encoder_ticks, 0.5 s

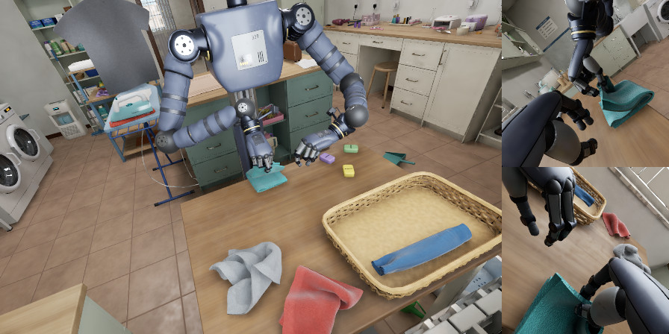R joints 20 32 -62 130 0 -95 66, 377 -86 71, -1 0 -100, 100 0 -1, 2, tips 14 32 126, 19 50 125, 8 50 125, -10 43 56, -22 42 51. L joints 26 33 -42 96 96 -63 -68, 429 33 83, -3 -42 -91, 7 90 -42, 20, tips 15 -30 124, 24 -65 125, 6 -64 125, -10 -40 66, -22 -39 59. Torso joints 817. Base. Camera 1017 -300 584, -78 19 -59, 34 93 -15
2274,2414,1348,3530,2046,972,2798,2,14,32,126,19,50,125,8,50,125,-10,43,56,-22,42,51,2342,2419,1566,3142,3142,1331,1271,20,15,-30,124,24,-65,125,6,-64,125,-10,-40,66,-22,-39,59,817,0,0,2048

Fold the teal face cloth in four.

2325,2368,1429,3418,2267,927,2728,0,18,64,112,19,36,119,4,38,118,-11,42,56,-22,42,50,2342,2418,1566,3142,3143,1331,1270,20,15,-29,124,24,-65,125,6,-65,125,-10,-40,66,-21,-39,59,817,0,0,2048
